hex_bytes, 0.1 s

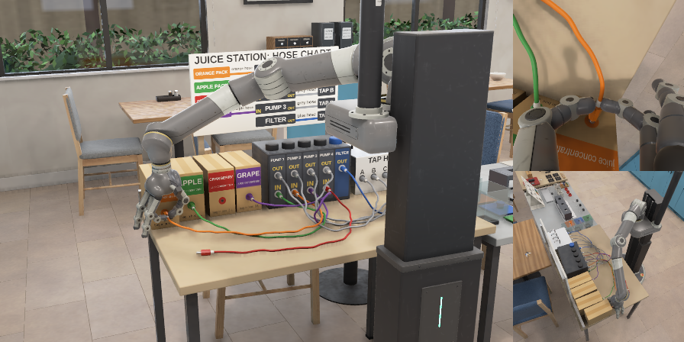R -303 659 1685, 1 99 17, -82 10 -57, 6, tips 0 -17 158, 30 94 177, 0 13 161, -30 94 177. Base. Camera 1508, -1 29 96, 100 2 0

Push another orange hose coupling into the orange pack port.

7F77FC7F8800800800FFF800800800800800800800800800800800800800800800
